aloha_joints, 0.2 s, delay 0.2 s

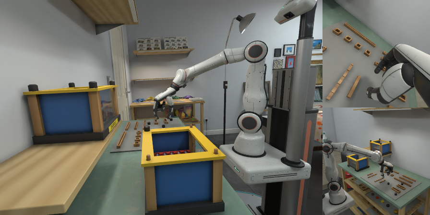R joints 35 -8 117 20 49 -68, 521 -204 98, 4 0 -100, 100 0 4, 29, tips 21 32 177, 21 102 178, 9 61 105, -14 57 93, -30 55 84. Torso joints 356. Base. Camera 599 813 342, -7 -98 -18, -100 8 -5
[0.618, -0.140, 2.048, 0.357, 0.856, -1.178, 0.21, 0.021, 0.032, 0.177, 0.021, 0.102, 0.178, 0.009, 0.061, 0.105, -0.014, 0.057, 0.093, -0.030, 0.055, 0.084, 0.356, 0.000, 0.000, 0.000]

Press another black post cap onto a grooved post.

[0.704, -0.045, 2.045, 0.461, 0.817, -1.341, 0.21, 0.021, 0.032, 0.177, 0.021, 0.102, 0.178, 0.009, 0.062, 0.106, -0.014, 0.057, 0.093, -0.030, 0.055, 0.084, 0.356, 0.000, 0.000, 0.000]
